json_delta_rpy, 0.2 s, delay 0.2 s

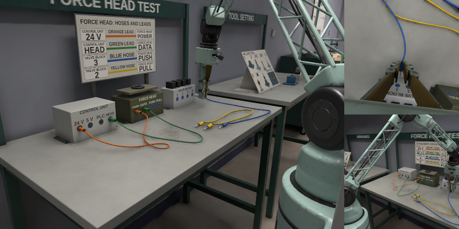R 714 -478 927, 8 2 -100, -4 100 2, 13. Camera -18 689 1234, 60 -74 -29, -78 -63 0

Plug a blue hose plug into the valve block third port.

{"arm": {"position": {"x": 7.0, "y": -0.6, "z": -0.9}, "grip": 0.00}}
